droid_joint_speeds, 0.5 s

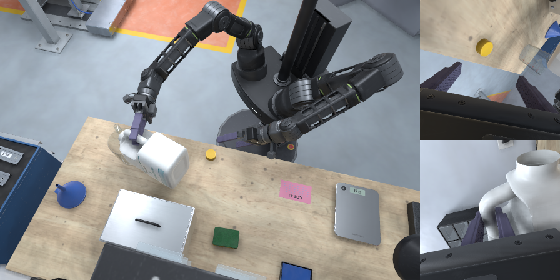R joints -31 45 -27 75 114 48 147, 753 107 1197, 61 80 1, -1 2 -100, 24. L joints -25 -26 -41 143 18 27 28, 427 205 1013, 58 -50 -64, 65 -17 74, 110. Torso joints 530. Camera 751 589 1983, -24 -40 -89, -86 51 0

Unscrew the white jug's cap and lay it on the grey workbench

[0.03, 0.01, 0.02, -0.01, 0.02, 0.03, 0.04, 1.00, 0.00, 0.00, 0.00, 0.00, 0.00, 0.00, 0.00, 0.00, 0.000]
